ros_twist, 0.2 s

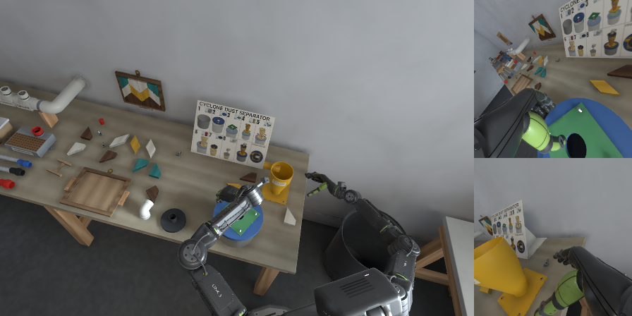R 640 -294 90, 30 79 -53, 94 -34 1, 96, tips 15 -12 123, 21 106 124, 4 106 125, -13 107 122, -27 102 104. L 576 139 212, -3 1 -100, -86 -51 2, 56, tips 15 -11 124, 21 -82 126, 4 -82 125, -12 -83 121, -28 -85 110. Base. Camera 21 362 1314, 56 -23 -80, -28 -96 7

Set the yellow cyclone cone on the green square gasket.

right_twist: {linear: {x: 0.003, y: -0.001, z: 0.001}, angular: {x: 0.00, y: 0.00, z: 0.00}}
right_gripper: {position: 0.096}
right_thumb: {thumb_x: 0.000, thumb_y: 0.000, thumb_z: 0.000}
right_index: {index_x: 0.000, index_y: 0.000, index_z: 0.000}
right_middle: {middle_x: 0.000, middle_y: 0.000, middle_z: 0.000}
right_ring: {ring_x: 0.000, ring_y: 0.000, ring_z: 0.000}
right_little: {little_x: 0.000, little_y: 0.000, little_z: 0.000}
left_twist: {linear: {x: 0.000, y: 0.000, z: 0.000}, angular: {x: 0.00, y: 0.00, z: 0.00}}
left_gripper: {position: 0.056}
left_thumb: {thumb_x: 0.000, thumb_y: 0.000, thumb_z: 0.000}
left_index: {index_x: 0.000, index_y: 0.000, index_z: 0.000}
left_middle: {middle_x: 0.000, middle_y: 0.000, middle_z: 0.000}
left_ring: {ring_x: 0.000, ring_y: 0.000, ring_z: 0.000}
left_little: {little_x: 0.000, little_y: 0.000, little_z: 0.000}
cmd_vel: {linear: {x: 0.000, y: 0.000}, angular: {z: 0.00}}
